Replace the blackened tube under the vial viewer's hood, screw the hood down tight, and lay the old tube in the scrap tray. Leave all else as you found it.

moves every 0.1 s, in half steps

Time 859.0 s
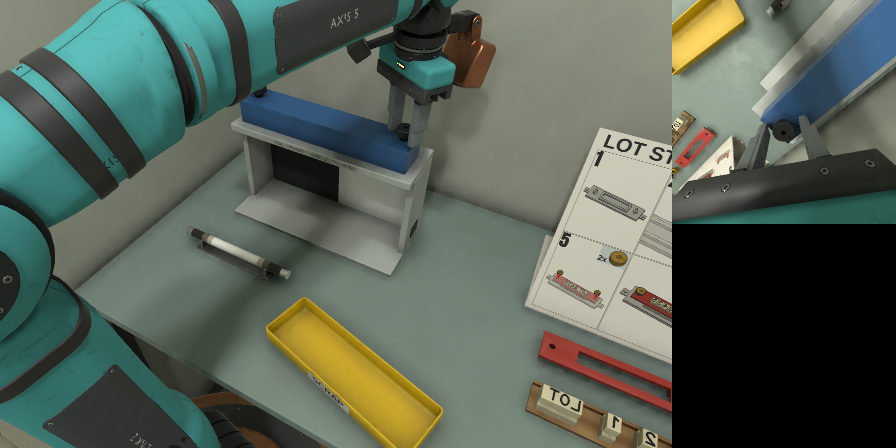C543 R527596402499600500443499582042

R499498497500382500500
R500498497500382500500
R499498498502390499500
R499498498503422501500
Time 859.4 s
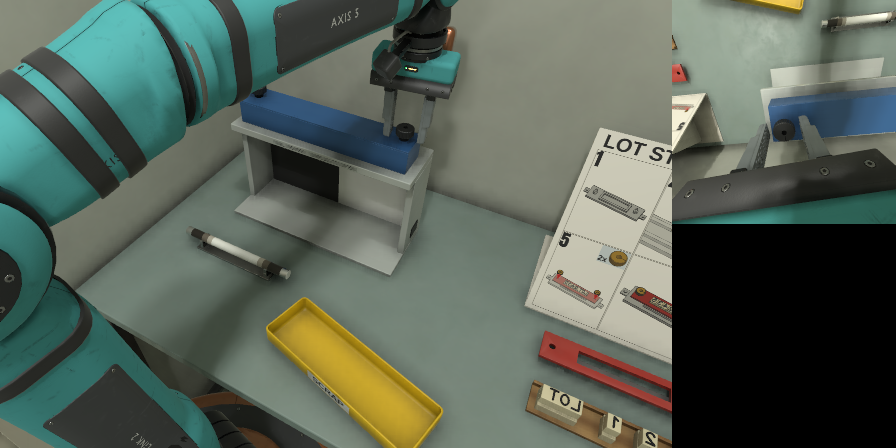C543 R527596402499600499404499529042

hold
R498496498500486500500
hold
hold
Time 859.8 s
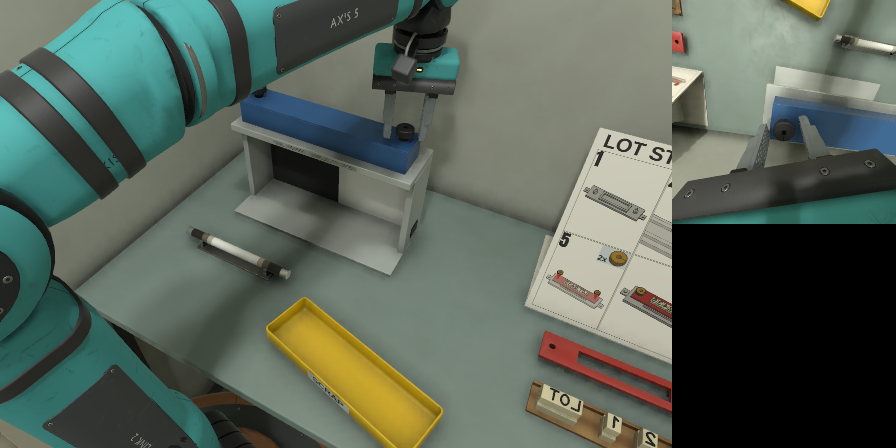C543 R527596402499600500401499511042

R498498498500500500500
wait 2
R500498498500500500496
hold
R500498498500500500496
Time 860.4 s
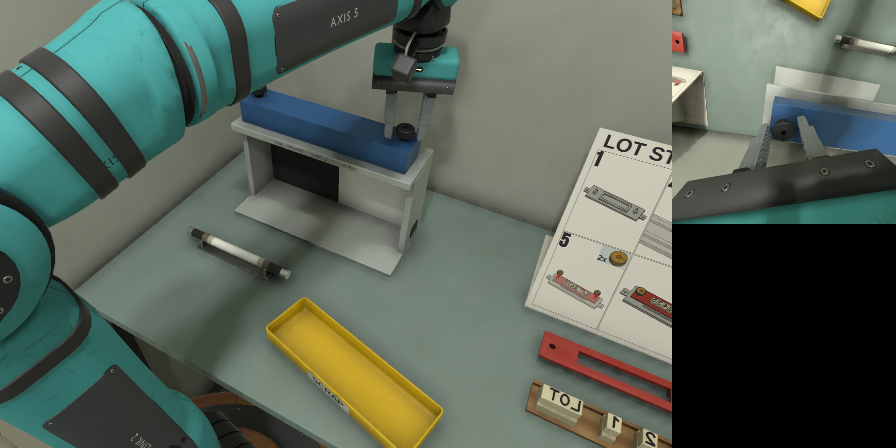C543 R527596402499600499401499511038

R498498498500500500496
R498498498500500500496
R498498498500500500496
R500498498500500500496
